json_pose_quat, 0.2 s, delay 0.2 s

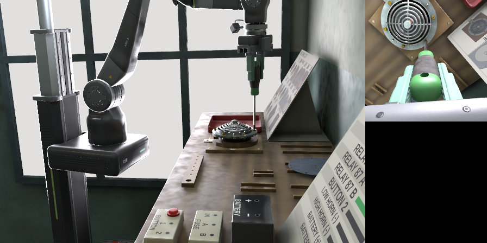R 627 -38 220, 0 0 -100, 43 90 0, 31. Base. Camera 893 -1253 378, -38 90 -23, 92 38 -4
{"arm": {"position": [0.627, -0.038, 0.220], "rotation": [0.002, 0.221, 0.975, -0.001], "gripper": 0.031}, "base": [0.000, 0.000, 0.000]}

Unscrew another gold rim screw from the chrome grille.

{"arm": {"position": [0.625, -0.037, 0.229], "rotation": [-0.002, 0.375, 0.927, 0.000], "gripper": 0.021}}
